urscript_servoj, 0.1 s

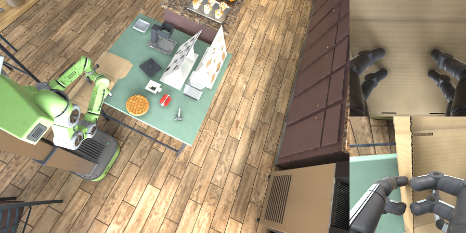R joints -12 -28 52 88 143 138 55, 388 -65 805, 0 26 -97, -1 97 26, 1, tips -1 -6 147, 18 11 108, -18 11 108, -18 -11 108. L joints -20 -10 49 65 132 132 -117, 465 54 778, 0 0 -100, 2 -100 0, 67, tips 18 41 147, 18 -41 146, -18 -41 146, -18 42 147. Torso joints 671. Base. Camera -22 -723 2064, 38 7 -92, 43 -89 11
servoj([-0.2175, -0.4951, 0.8989, 1.5441, 2.4990, 2.4027, 0.9563]) # right
rq_move(252) # right
set_thumb([-0.001, -0.006, 0.147]) # right
set_index([0.018, 0.011, 0.108]) # right
set_middle([-0.018, 0.011, 0.108]) # right
set_ring([-0.018, -0.011, 0.108]) # right
servoj([-0.3545, -0.1686, 0.8606, 1.1379, 2.2969, 2.3085, -2.0449]) # left
rq_move(120) # left
set_thumb([0.018, 0.041, 0.147]) # left
set_index([0.018, -0.041, 0.146]) # left
set_middle([-0.018, -0.041, 0.146]) # left
set_ring([-0.018, 0.042, 0.147]) # left
set_torso([0.671])
set_base([0.000, 0.000, 0.0000])

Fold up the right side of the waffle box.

servoj([-0.2442, -0.4728, 0.8714, 1.5381, 2.5177, 2.3766, 0.9976]) # right
rq_move(248) # right
set_thumb([-0.001, -0.009, 0.148]) # right
set_ring([-0.018, -0.011, 0.109]) # right
servoj([-0.3512, -0.1692, 0.8393, 1.1424, 2.3188, 2.2821, -2.0327]) # left
rq_move(121) # left
set_index([0.018, -0.041, 0.147]) # left
set_middle([-0.018, -0.045, 0.147]) # left
set_ring([-0.018, 0.045, 0.148]) # left
set_torso([0.670])
set_base([0.000, 0.000, 0.0001])
